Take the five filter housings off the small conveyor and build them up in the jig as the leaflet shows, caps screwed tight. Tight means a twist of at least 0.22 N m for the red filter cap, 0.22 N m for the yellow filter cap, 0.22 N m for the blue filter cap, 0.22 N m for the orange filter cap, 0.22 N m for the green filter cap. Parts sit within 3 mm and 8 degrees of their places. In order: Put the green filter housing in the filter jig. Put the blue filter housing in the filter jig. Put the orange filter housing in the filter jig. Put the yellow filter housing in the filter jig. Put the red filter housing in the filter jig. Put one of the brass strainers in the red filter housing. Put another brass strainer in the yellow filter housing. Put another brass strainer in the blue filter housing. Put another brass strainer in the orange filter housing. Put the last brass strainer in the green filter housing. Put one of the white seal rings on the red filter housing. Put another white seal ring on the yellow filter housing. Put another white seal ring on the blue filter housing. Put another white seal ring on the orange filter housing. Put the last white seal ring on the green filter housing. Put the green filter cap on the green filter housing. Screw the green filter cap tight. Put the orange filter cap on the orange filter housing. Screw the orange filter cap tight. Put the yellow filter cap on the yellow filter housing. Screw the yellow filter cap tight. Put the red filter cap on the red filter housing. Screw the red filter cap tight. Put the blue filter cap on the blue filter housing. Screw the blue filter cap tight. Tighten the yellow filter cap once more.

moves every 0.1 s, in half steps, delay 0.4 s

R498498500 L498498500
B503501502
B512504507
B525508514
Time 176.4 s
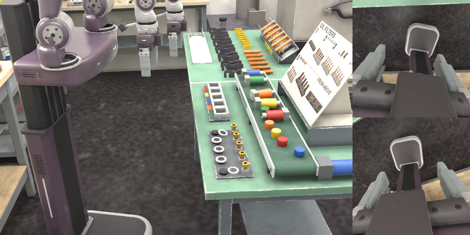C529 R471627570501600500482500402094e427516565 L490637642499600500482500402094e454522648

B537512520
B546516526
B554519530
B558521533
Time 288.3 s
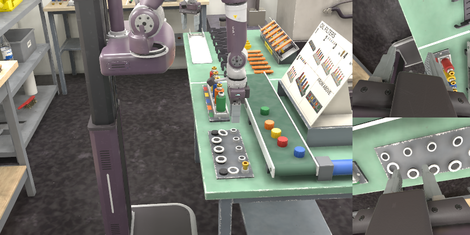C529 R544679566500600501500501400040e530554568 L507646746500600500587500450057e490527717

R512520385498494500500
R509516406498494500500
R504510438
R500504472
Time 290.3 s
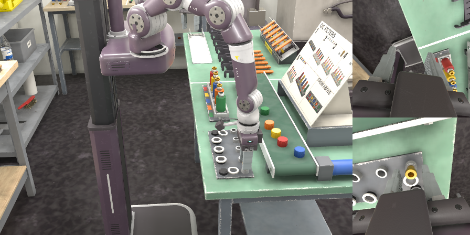C529 R548695526500600500504500400040e528573539 L507645746500600500587500450057e490527717

R498496500
R498480498
R498460498
R498442500
R498432500
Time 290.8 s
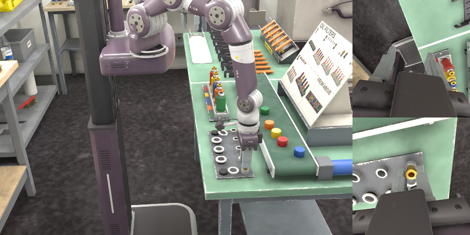C529 R548695526500600500504500400021e528573539 L507645746500600500587500450057e490527717

R498436500
R498450500
R500472500
hold
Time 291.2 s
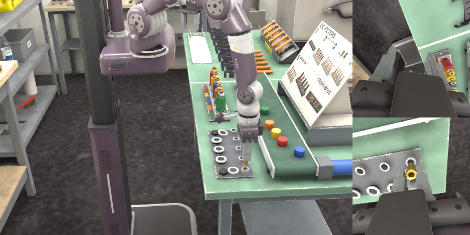C529 R548683526501600500504500400021e526563541 L507645746500600500587500450057e490527717

hold
hold
R495494525500502500500
R490488557500504500500
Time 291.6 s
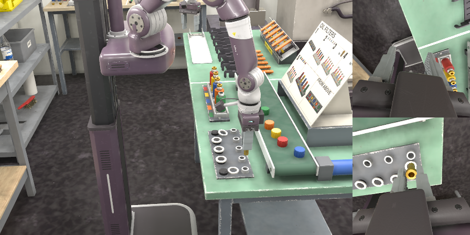C529 R548678526500600500504500400021e524557542 L507645746500600500587500450057e490527717

R486482587500506500500
R483480607500506500500
R484480617500506500500
R484480621
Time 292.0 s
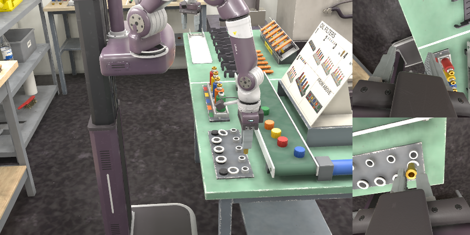C529 R547677534500600500502500400021e525555545 L507645746500600500587500450057e490527717

R482480621
R482478619502498500500
R482480619502496500500
R482480619502494500500
